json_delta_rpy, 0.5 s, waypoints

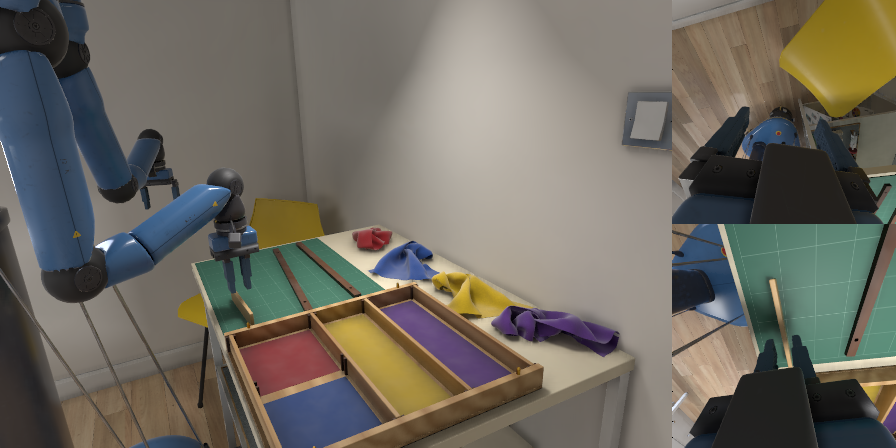R 350 -84 866, 0 0 -100, 100 6 0, 24. L 245 639 905, 0 1 -100, 92 -39 0, 94. Base. Camera 195 -1021 1286, 37 88 -31, 91 -41 -7

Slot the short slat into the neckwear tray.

{"right": {"position": {"x": 0.3, "y": 0.2, "z": -49.4}, "rotation": {"roll": 0.4, "pitch": 0.2, "yaw": 0.0}}, "left": {"position": {"x": 0.1, "y": 0.0, "z": 0.0}}, "base": {"forward": 0.1, "left": 0.1, "turn_left": 0.0}}
